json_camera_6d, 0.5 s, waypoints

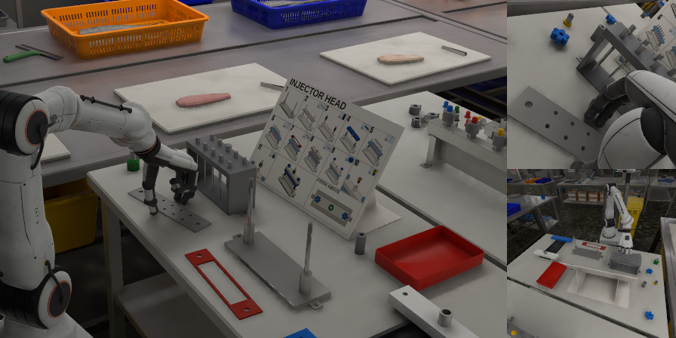R -218 83 1858, -5 89 44, 68 -29 67, 67, tips 22 23 177, 33 111 178, 9 111 178, -14 57 93, -30 55 84. Base. Camera 1811, 4 -89 -46
{"arm": {"position": [-0.218, 0.083, 1.858], "rotation": [-0.731, -0.337, 0.593, 0.681, -0.294, 0.671], "gripper": 0.067, "thumb": [0.022, 0.023, 0.177], "index": [0.033, 0.111, 0.178], "middle": [0.009, 0.111, 0.178], "ring": [-0.014, 0.057, 0.093], "little": [-0.030, 0.055, 0.084]}, "base": [0.000, 0.000, 0.000]}

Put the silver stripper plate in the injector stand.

{"arm": {"position": [-0.228, 0.088, 1.848], "rotation": [-0.731, -0.337, 0.593, 0.680, -0.293, 0.672], "gripper": 0.067, "thumb": [0.022, 0.022, 0.177], "index": [0.034, 0.111, 0.179], "middle": [0.009, 0.111, 0.177], "ring": [-0.014, 0.057, 0.094], "little": [-0.030, 0.055, 0.084]}, "base": [0.000, 0.000, 0.000]}
